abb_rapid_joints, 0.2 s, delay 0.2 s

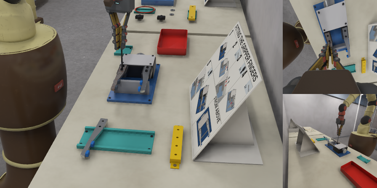R joints -7 -15 52 98 -6 45 -78, 460 37 174, 1 -7 -100, 100 0 1, 4. Torso joints 258. Base. Camera 984 -1097 691, -32 80 -50, 93 36 -1
MoveAbsJ [-7.4,-15.4,52.4,98.5,-5.7,44.6,-78.3], vmax, fine, tool0;
g_MoveTo 3.9;
Set_torso [257.6];
Set_base [0.0,0.0,0.0];

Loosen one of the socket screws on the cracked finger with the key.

MoveAbsJ [-7.7,-15.2,52.3,98.6,-6.3,44.4,-82.7], vmax, fine, tool0;
g_MoveTo 0.0;
Set_base [0.1,-0.2,0.0];
